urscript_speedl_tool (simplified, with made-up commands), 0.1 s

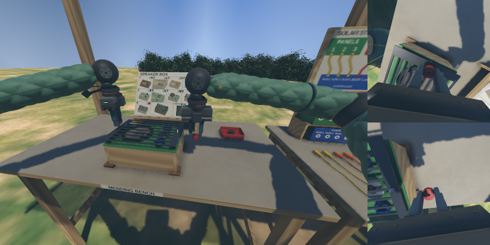R 48 259 430, 0 100 0, 100 0 -5, 27. L -297 233 504, 0 100 0, -9 0 100, 27. Camera 397, 0 42 91, 100 0 0

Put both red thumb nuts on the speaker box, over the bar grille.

right: speedl(in_tool([0.029, -0.058, -0.043, 0.00, 0.08, -0.69]), a=5)
right: rq_move(232)
left: speedl(in_tool([0.000, 0.000, 0.000, 0.00, 0.00, 0.00]), a=5)
left: rq_move(232)
